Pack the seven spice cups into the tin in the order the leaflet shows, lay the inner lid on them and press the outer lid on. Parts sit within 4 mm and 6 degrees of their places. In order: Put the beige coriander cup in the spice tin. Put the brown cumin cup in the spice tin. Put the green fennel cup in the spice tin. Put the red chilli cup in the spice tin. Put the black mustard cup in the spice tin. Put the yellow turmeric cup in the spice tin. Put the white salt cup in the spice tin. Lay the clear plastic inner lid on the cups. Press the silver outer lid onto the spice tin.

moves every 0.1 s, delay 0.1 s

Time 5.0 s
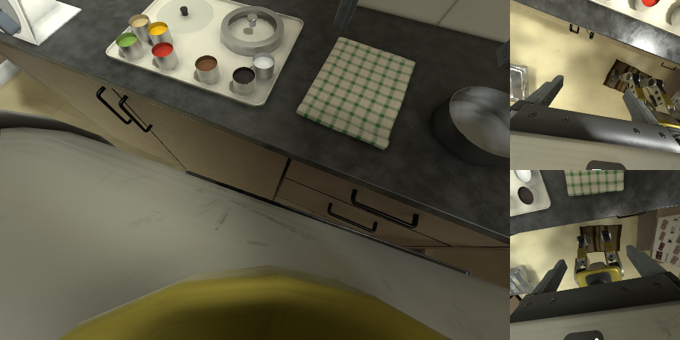C569 R531523288500600500594500466110e598485268 L392545333501600505595501469110e380489259 E520569

L464493523512493499500
L460492525513492499500
L458491525513491499500
L458491525513492499500
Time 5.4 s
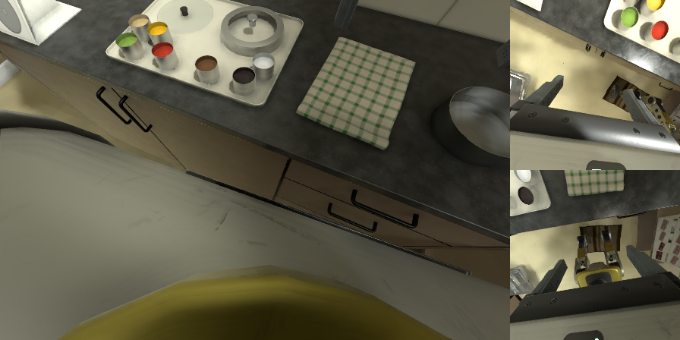C569 R531523288500600500594500466110e598485268 L379543341501598520598503478110e379492258 E520569

L458492525513492499500
L458491525514491499500
L458491525514491499500
L458491524513492499500
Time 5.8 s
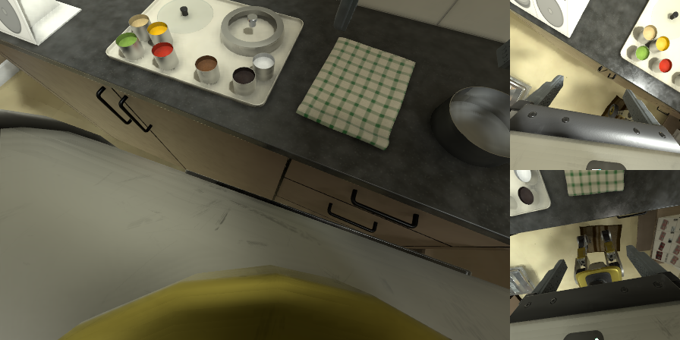C569 R531523288500600500594500466110e598485268 L361539352500592539600504491110e377497261 E520569

L458490525513492500500
L458490525514491500500
L461490523513492499500e500511520
L465491520511493499500
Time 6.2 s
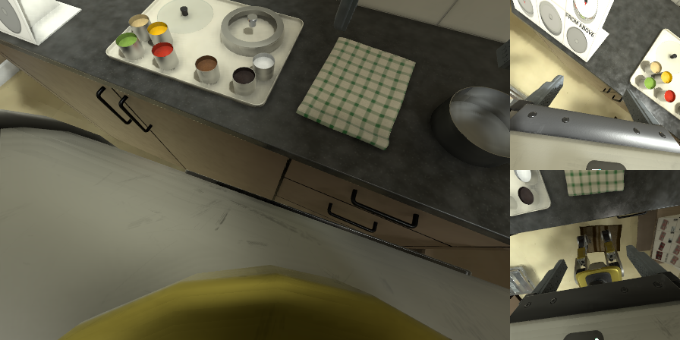C569 R531523288500600500594500466110e598485268 L340534364495582557600502506110e376504271 E520569

L472492517509494500500
L479494513507496500500
L488497507504497500500
hold
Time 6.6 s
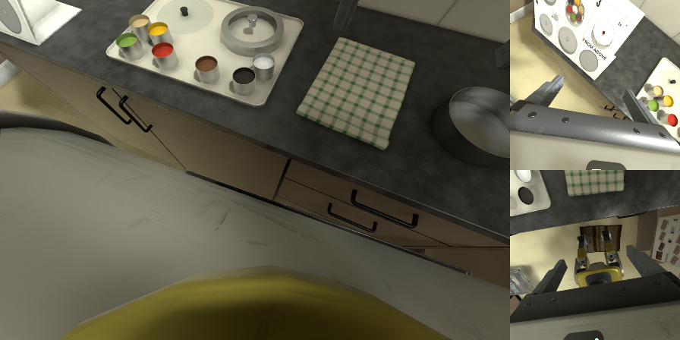C569 R531524288500600500594500466110e598485268 L330532370492575566599500513110e377508277 E520569

hold
L500499500
hold
hold
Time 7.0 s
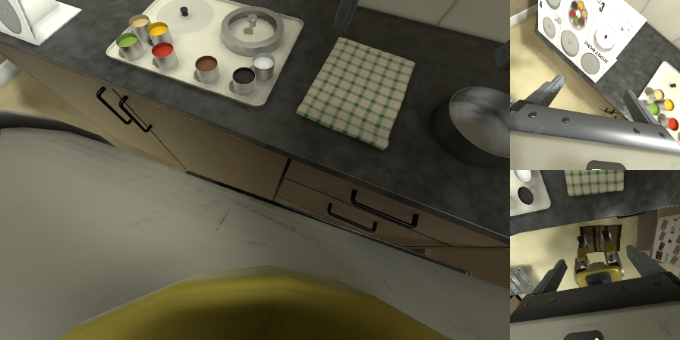C569 R531524288500600500594500466110e598485268 L329532370490574566599500514110e377508278 E520569

L503503497498498499500
L505508492496496498495
L507512486494493496500
L509515483493491495496
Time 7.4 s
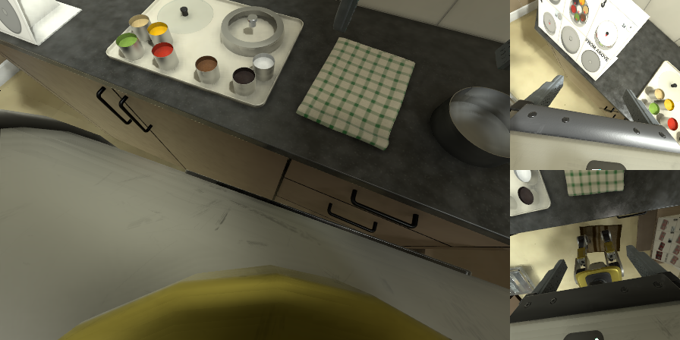C569 R531524288500600500594500466110e598485268 L330533369490576564599499517105e377507276 E520569

L511518480491489494500
L513520478490488494497
L513521478489488494500
L513521478489488493496
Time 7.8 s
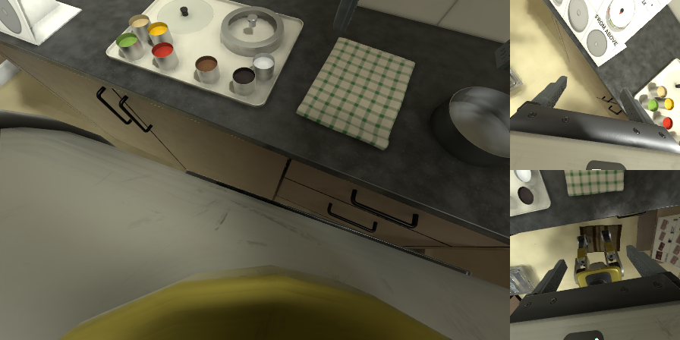C569 R531524288500600500594500466110e598485268 L335541360487584552594494533098e376502269 E520569

L513521478490488493500
L513520478490488494496
L513519477490488494500
L514520477490488493496
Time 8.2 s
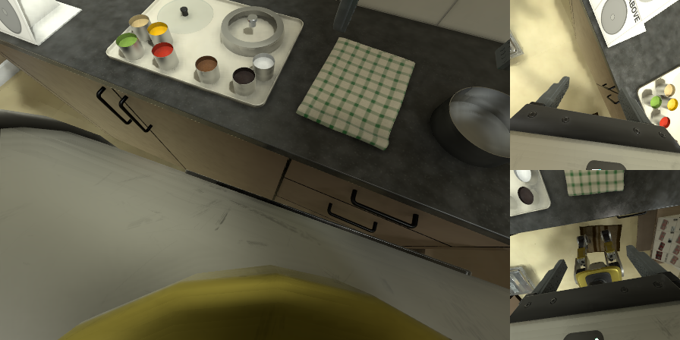C569 R531523288500600500594500466110e598485268 L340550351487592536586492551090e377498265 E520569

L514520478489488493500
L513519478489488494497
L513519477490488494500
L514519477490489494496
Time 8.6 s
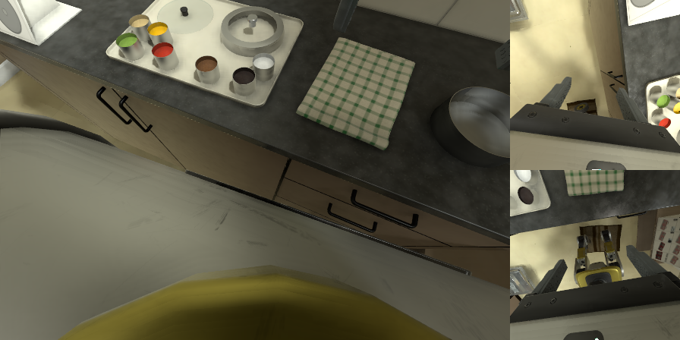C569 R531524288500600500594500466110e598485268 L346558341491598519574494566083e378496264 E520569

L513517480490489494500
L512515483492490494500
L510513486493492495500
L507509489495494497500
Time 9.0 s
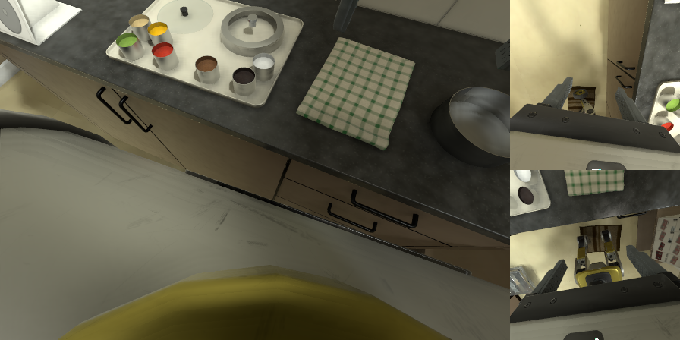C569 R531524288500600500594500466110e598485268 L352566332498600504561498579079e378495264 E520569

L504505493
hold
hold
hold
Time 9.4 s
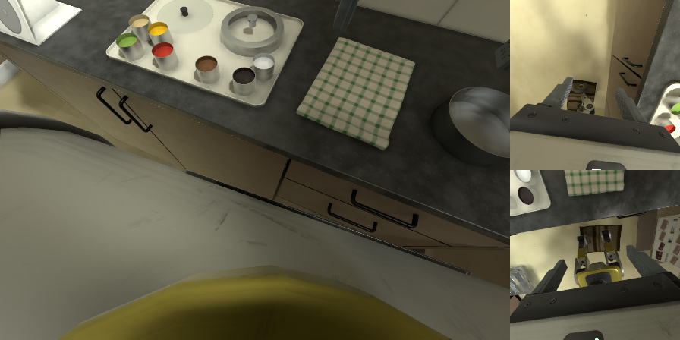C569 R531523288500600500594500466110e598485268 L353568329500600500558500582079e378494264 E520569

B499500497
B499500487
B500500472
L501500501 B501500457
L502500502 B500500445
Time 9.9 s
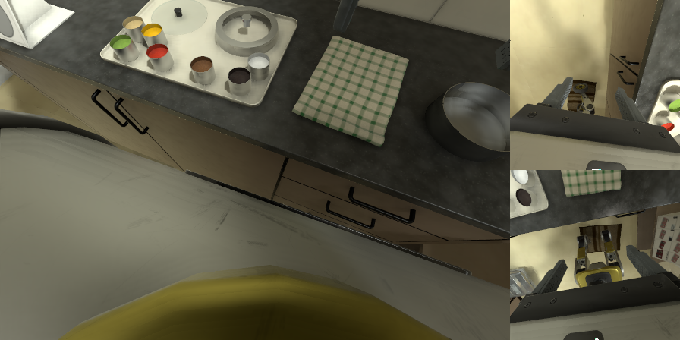C569 R531523288500600500594500466110e598485268 L353568329500600501558499582079e378495264 E520569

R501500500 B500500436
L500500500 B500500430
L500500501 B500500427
B500500427
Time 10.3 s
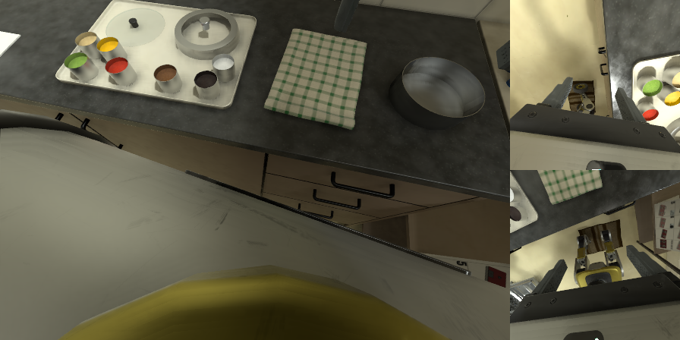C569 R531523288500600500594500466110e599485265 L354568330500600500558500582079e379495268 E520569

R500500499 B500500430
B500500437
B500500447
B500500458
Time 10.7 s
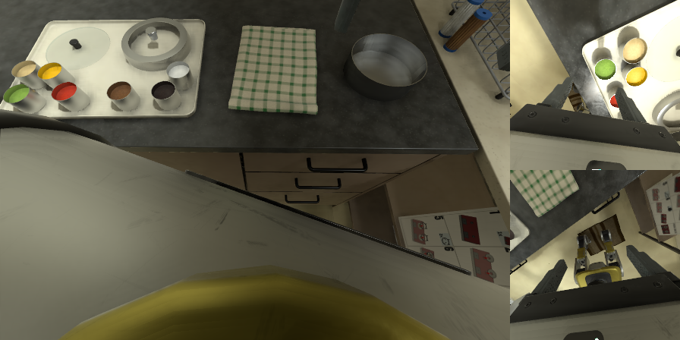C569 R531524288500600500594500466110e599485266 L354568330500600500558500582079e379495266 E520569

L499500499 B500500472
B500500487
R499500501 L499500498500500499500
hold
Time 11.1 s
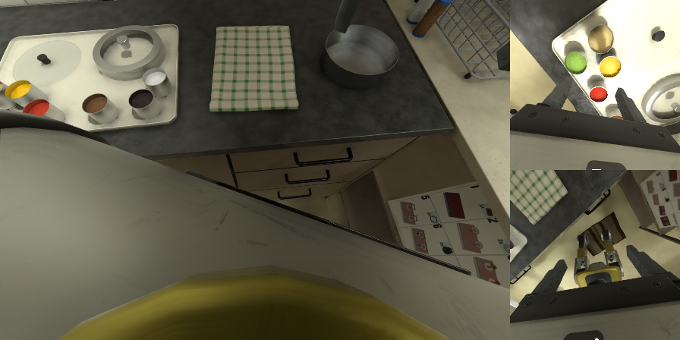C569 R531524288500600500594500466110e598485268 L353568330500600500558500582079e378495264 E520569

hold
hold
L495504503
L489510506500500500497
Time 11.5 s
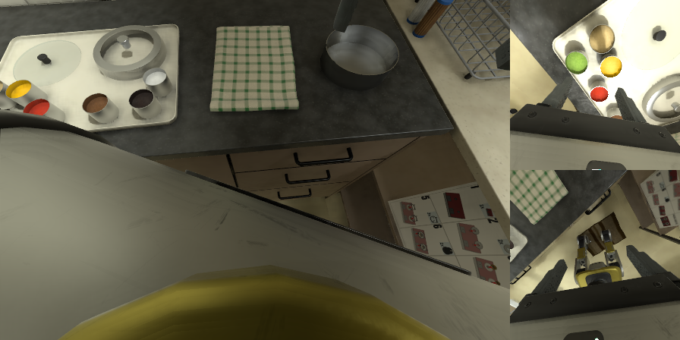C569 R531524289500600500594500466110e598485268 L353568329501600500558499582079e378495264 E520569

L484515510
L481518513
L480519514500500501500
L480519513
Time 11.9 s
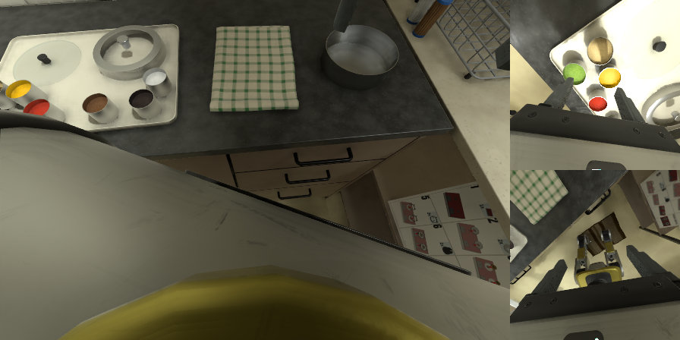C569 R531524289500600500594500466110e598485268 L346575334501600500558499582076e377503273 E520569

L483516511
L487512508
L492507504
hold
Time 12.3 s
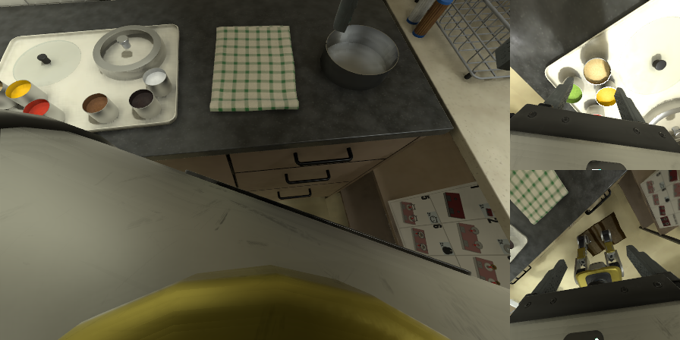C569 R531524289500600500594500466110e598485268 L340581338501600500558500582076e377510279 E520569

hold
hold
L499503502
L496507503
